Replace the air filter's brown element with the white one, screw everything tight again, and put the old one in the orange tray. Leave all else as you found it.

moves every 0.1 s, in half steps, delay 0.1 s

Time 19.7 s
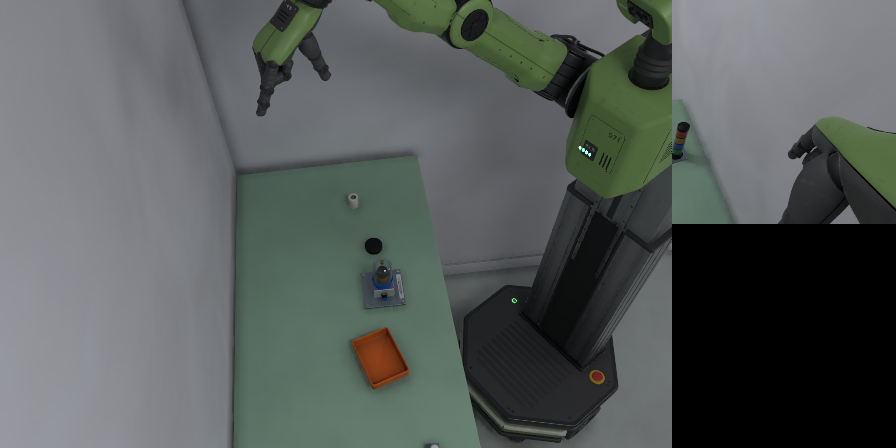C554 R474660430500600500420500440072t515488623i515606624m506544575r490540566e540660471

R483516492499504502500
R463536487497508505500
R452560484496512507500
R452570484496512507500
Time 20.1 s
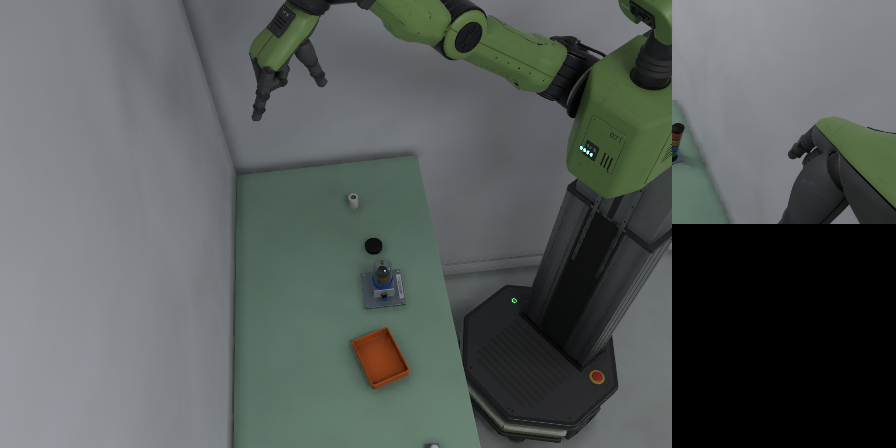C554 R470665428497600498418497443072t515488623i515606624m506544575r490540566e533672466

R459582487496512509500
R471588493494512510500
R479600500493514512500
R485608504492514515500
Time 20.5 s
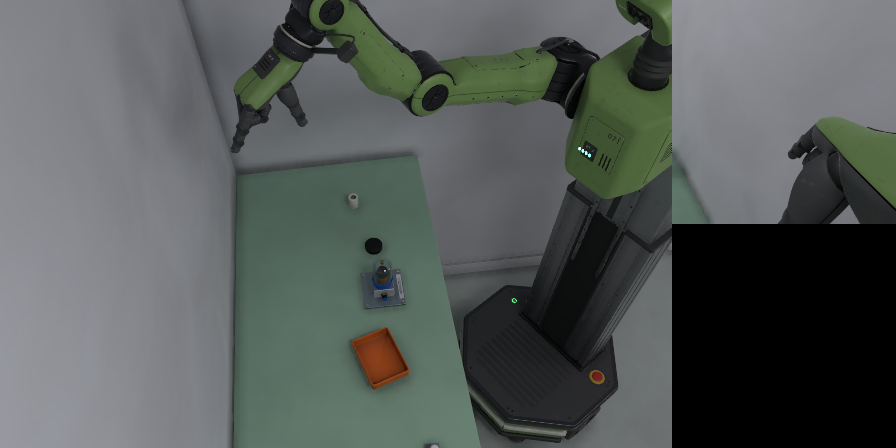C554 R462683426490599495413489451072t515488623i515606624m506544575r490540566e523700461

R494612508492512515500
R510612512494512514500
R521610517494510514500
R525608522495508512500
